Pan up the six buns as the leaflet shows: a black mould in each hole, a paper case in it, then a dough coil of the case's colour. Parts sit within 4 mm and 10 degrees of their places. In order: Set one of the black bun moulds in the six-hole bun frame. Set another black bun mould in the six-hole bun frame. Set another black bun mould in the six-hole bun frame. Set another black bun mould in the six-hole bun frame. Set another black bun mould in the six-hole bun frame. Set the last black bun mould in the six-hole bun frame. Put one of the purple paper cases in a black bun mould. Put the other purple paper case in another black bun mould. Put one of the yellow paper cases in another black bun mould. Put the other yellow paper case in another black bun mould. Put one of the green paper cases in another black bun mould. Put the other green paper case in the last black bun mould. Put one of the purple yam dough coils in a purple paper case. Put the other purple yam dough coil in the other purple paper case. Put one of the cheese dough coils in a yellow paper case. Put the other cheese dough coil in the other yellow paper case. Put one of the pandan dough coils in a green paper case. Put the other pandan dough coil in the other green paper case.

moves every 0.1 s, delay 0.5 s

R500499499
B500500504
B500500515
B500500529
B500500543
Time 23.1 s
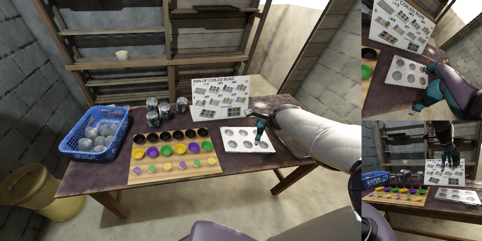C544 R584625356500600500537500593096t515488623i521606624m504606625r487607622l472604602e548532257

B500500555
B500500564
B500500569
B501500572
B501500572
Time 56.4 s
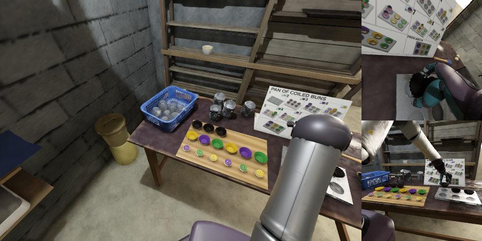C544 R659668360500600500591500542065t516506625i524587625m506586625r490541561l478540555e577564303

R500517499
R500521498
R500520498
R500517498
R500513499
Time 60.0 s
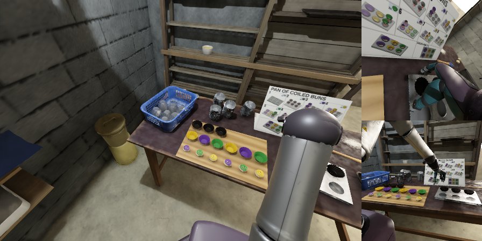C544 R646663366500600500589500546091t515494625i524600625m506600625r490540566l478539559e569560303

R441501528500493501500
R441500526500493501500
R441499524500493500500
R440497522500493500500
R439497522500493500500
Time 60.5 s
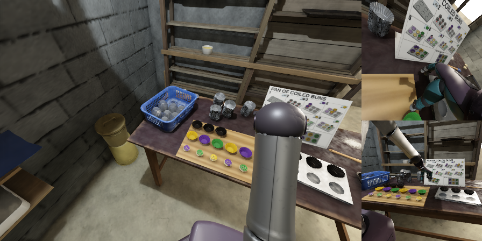C544 R617662379500600500583500555091t515494625i524600625m506600625r490540566l478539559e549559307

R439498524500494500500
R441500527500494500500
R445502526500494500500
R451505523500495501500
R461507517501496501500
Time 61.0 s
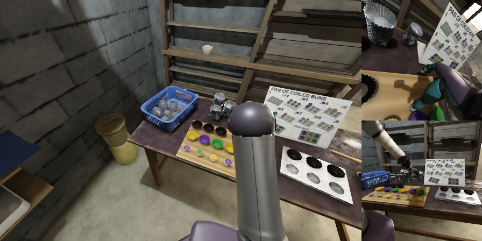C544 R594662390500600500578500563091t515494625i524600625m506600625r490540566l478539559e538560308

R472509512
R484507507500498500500
R493505503500499500500
R498502500
hold
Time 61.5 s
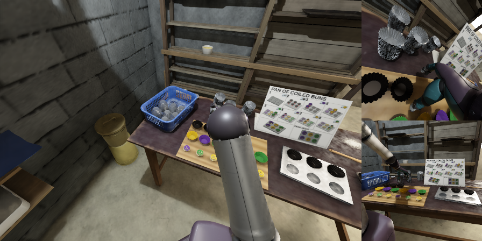C544 R569663401500600500572500569091t515494625i524600625m506600625r490540566l478539559e526564309

hold
hold
hold
hold
R501498499
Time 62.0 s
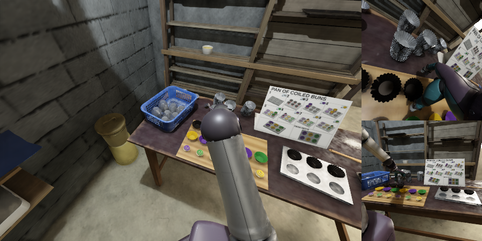C544 R563666404500600500571500571091t515494625i524600625m506600625r490540566l478539559e522567311

R502498499
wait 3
R500507499
R500515499
R501522500
R502523500
R502520500
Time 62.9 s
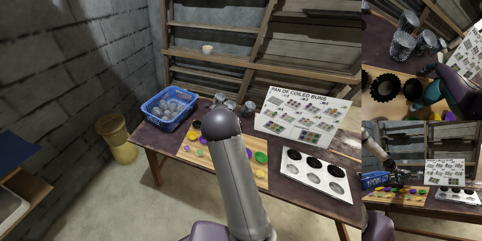C544 R563666404500600500571500571091t515494625i524600625m506600625r490540566l478539559e522567311

R501516498
R501509498
hold
hold
hold
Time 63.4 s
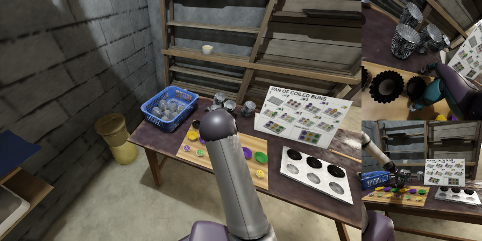C544 R564673404500600500570500571091t515494625i524600625m506600625r490540566l478539559e522571313

Rt500505500i500493500m500494500
Rt500511500i500487500m500488500
Ri500488500m500488500
Rt500509499i500489500m500488500
Rt500509500i500495500m500495500
Rt501500500i500499500m500499500
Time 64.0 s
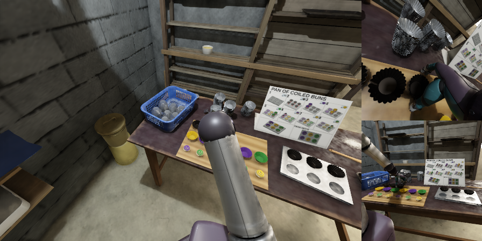C544 R564677404500600500571500571088t515495625i524598625m506598625r490540566l478539559e521573315

Rt501503500i500498500m500499499r500501499
Rr500500497l501500498
Rt500505500m500498500
Rt500505500i499497500r500500497l501500497
hold
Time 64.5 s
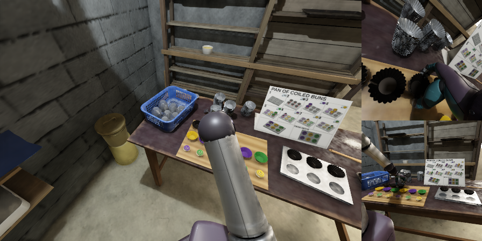C544 R564677404500600500571500571066t515504624i524586625m506585625r490540566l478539559e521573315

hold
R500493499r500501498l500501499
R501485498
R505475495
R511468491500501500500
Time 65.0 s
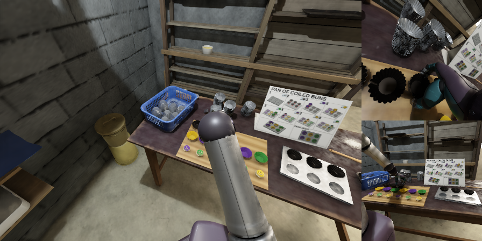C544 R564677404500600500571500571066t515505624i524586625m506585625r490540563l479539556e521573315

R521469483500503500500
R531474475500505500500
R541483467500506500500
R548489463500507500500
R553494461500508500500t499504500i500497500
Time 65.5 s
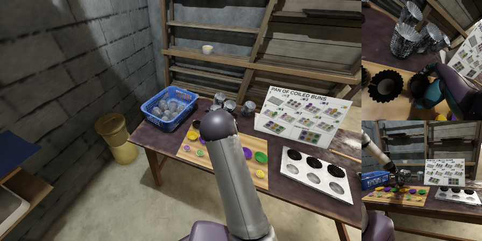C544 R565671403500600500571500571066t515505624i523586625m506585625r490541561l479540555e522571313

R556496460500508500500
R558496460500508500500
R558495459500509500500
R557497460500509500500
R556498460500509500500
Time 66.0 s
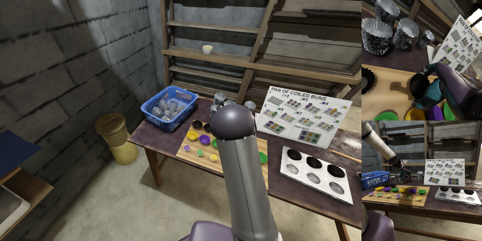C544 R583662390500600500577500564066t515505624i524586625m506585625r490541561l479540555e529559306

R556499461500509500500
R556498461500510500500
R556498461500510500500
R555498460500510500500
R553499460500509500500
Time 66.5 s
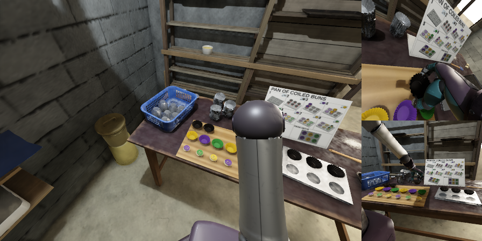C544 R607661373500600500585500553066t514505624i524586625m506585625r490541561l479540555e540554303

R552500461500509499500
R552500461500509499500
R553500461500509500500
R554501461500510500500
R555501462500509500500
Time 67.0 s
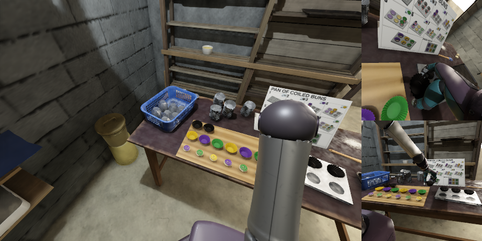C544 R632661356500600500592500540066t514505624i524586625m506585625r490541561l479540555e554553300

R555501462500509500500
R555500461500508500500t501505501
R554500460500508499500
R551501461500508499500
R547502464500507499500
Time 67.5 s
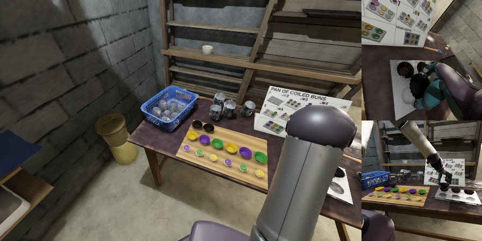C544 R655662339500600500596500527066t514505624i524586625m506585625r490541561l479540555e568554297

R541505468500506500500
R532508474500504500500
R522511481500503500500
R512510490
R505507496
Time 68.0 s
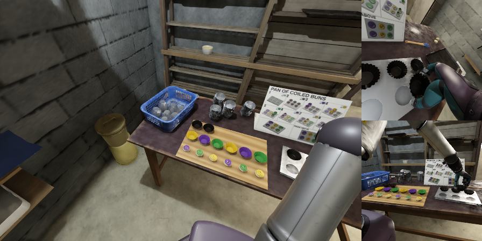C544 R676662324500600500599500516066t515505625i524586625m506585625r490541561l479540555e581557292

R501503499
hold
R499500499
hold
hold
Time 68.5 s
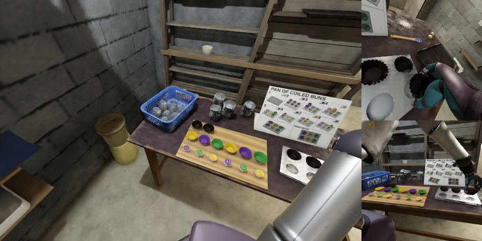C544 R688666316500600500599500511066t515505625i524586625m506585625r490541561l479540555e592563289

hold
hold
hold
R498499500
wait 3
R499507499
R498514499
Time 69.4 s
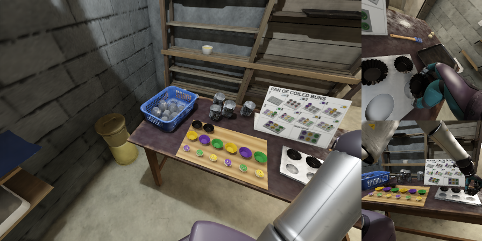C544 R688667315500600500599500511066t515505625i524586625m506585625r490541561l479540555e592563289

R498521499
R499522500
R499519500
R499515499
R498510499
R498506499
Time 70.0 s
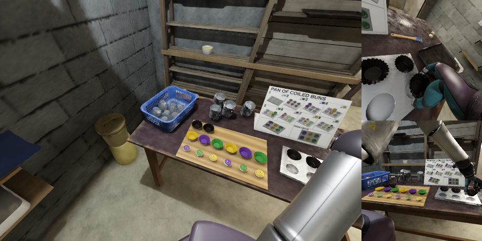C544 R688669316500600500599500511066t515505625i524586625m506585625r490541561l479540555e593564290

hold
hold
hold
Rt500503500i500498500
R499498498t500501500i500499500m500499500
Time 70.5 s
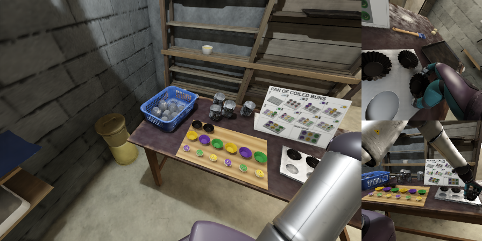C544 R687678316500600500599500511066t515505625i524586625m506585625r490541561l479540555e595569292

Rt500499500i500501500m500501500
Rt500497500i500504500m500504500
Rt500495500i500505500m500506500
Rt500488500i500513500m500514500r500500502l500500502
Rt500492500m500511500l500499502
Rr500500503l500499503
R499493500i500501500
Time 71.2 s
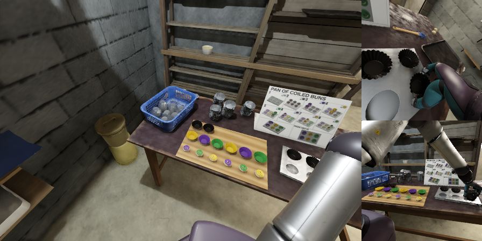C544 R687678315500600500599500511067t515504625i524587625m506586625r490541561l479540555e595568292

R499486499r500500502l500500502
R496476502r500500502
R491468506500499500500
R479466515500497500500r500499501
R466470522500496500500
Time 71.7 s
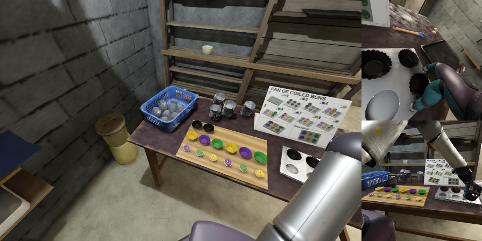C544 R687678315500600500599500511091t514494624i524600625m506599625r490541563l479539557e595568292

R453479528500494500500e465478503
R446486533500493500500e463481506
R443492534500492500500e462484508
R441497535500491500500e461488511
R441499536500491501500e462491511
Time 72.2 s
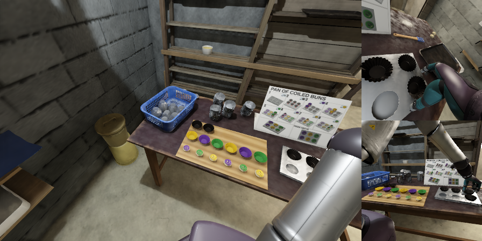C544 R683667319500600500599500513091t514494625i524600625m506600625r491540566l478539559e587560291

R442499536500490501500
R443498536500490501500
R443498536500490500500
R441498537500490500500
R440498537500490500500
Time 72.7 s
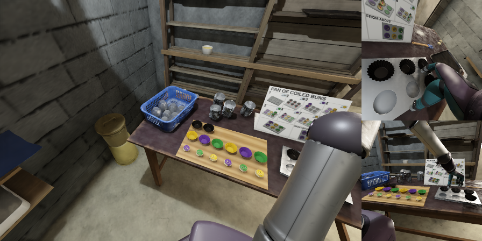C544 R659662333501600500597500524091t514494625i524600625m506600625r491540566l478539559e570553295

R440497537500489500500
R441496536500489500500
R442496535500489501500
R444495535500489501500
R444497536500489500500
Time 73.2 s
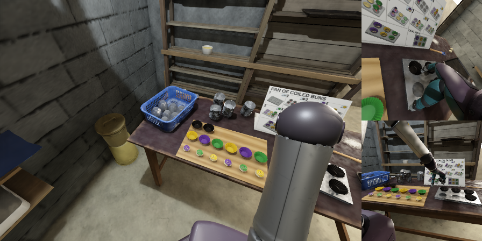C544 R634661350500600500592500538091t514494625i524600625m506600625r491540566l478539559e553551298

R443499537500490500500
R441501538501490500500
R440502538501490500500
R440502538500490500500
R441502537500490501500
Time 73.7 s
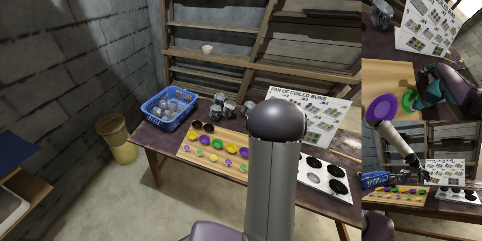C544 R609660366500600500585500553091t514494625i524600625m506600625r491540566l478539559e540551299

R442501537500491501500
R444500536500491501500
R445500536500491500500
R446501535501492500500
R448504533501493500500
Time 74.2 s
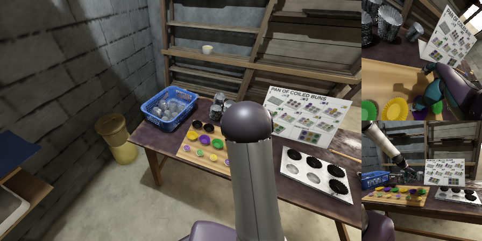C544 R583660384501600500575500566091t514494625i524600625m506600625r491540566l478539559e528556302

R452505531501494500500
R460507525500495500500
R469509519500496500500
R481509512
R490507505
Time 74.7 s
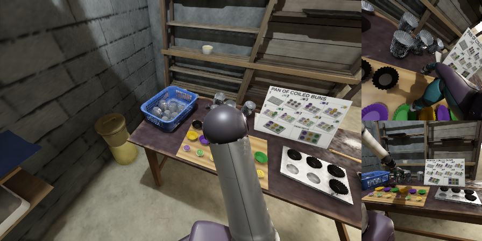C544 R558661400500600500566500575091t514494625i524600625m506600625r491540566l478539559e519562306

R497504501501499501500
hold
hold
R501499499500500500500
hold
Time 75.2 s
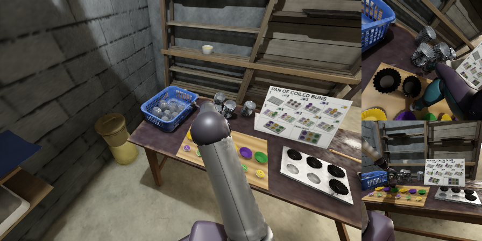C544 R544665409500600499562500579091t514494625i524600625m506600625r491540566l478539559e515569310

hold
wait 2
R501499498
R502499497
hold
hold
